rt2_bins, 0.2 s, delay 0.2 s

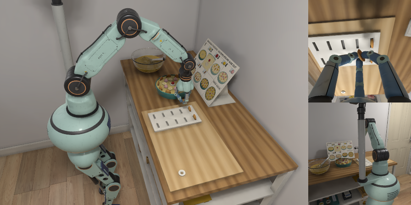R 534 -61 111, 1 0 -100, 83 -55 1, 8, tips 0 -12 146, 12 6 147, -10 5 146. Base. Camera 104 -980 921, 21 74 -63, 96 -27 0

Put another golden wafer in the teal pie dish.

0 134 163 128 128 127 189 255 128 128 128 128 128 128 128 128 128 128 128 128
